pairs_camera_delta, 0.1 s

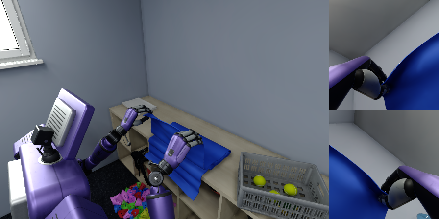R 180 181 1164, 78 -15 61, 9 -94 -34, 1, tips 27 68 217, 37 96 219, 8 95 218, -22 91 213, -49 95 191. L -125 36 1518, 77 -16 62, -9 94 34, 0, tips 28 -70 217, 37 -98 219, 8 -94 217, -22 -93 212, -48 -96 191. Camera 1757, -4 -90 -43

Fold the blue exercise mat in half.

R: position x=+25 y=-49 z=+0 rotation rx=-1.1 ry=-0.6 rz=+1.4 grip=-1 thumb thumb_x=+3 thumb_y=+26 thumb_z=-10 index index_x=-1 index_y=-14 index_z=-6 middle middle_x=+0 middle_y=-5 middle_z=-2 ring ring_x=+0 ring_y=+0 ring_z=+0 | L: position x=+23 y=-50 z=+0 rotation rx=-1.1 ry=-0.4 rz=+0.9 thumb thumb_x=+1 thumb_y=-25 thumb_z=-9 index index_x=-1 index_y=+14 index_z=-5 middle middle_x=+0 middle_y=+4 middle_z=-2
